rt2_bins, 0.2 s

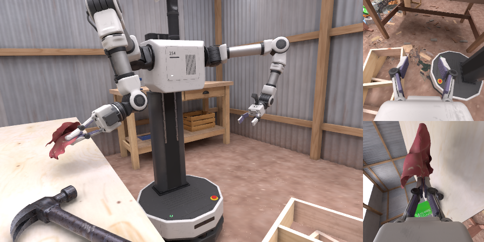R 495 -586 875, 20 -92 -34, 6 36 -93, 2. L 340 252 757, 15 -89 -43, -99 -17 0, 70. Camera 1146 -615 1035, -84 49 -22, 51 86 -6

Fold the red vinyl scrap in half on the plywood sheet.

0 129 129 127 124 147 134 255 128 128 128 128 128 128 69
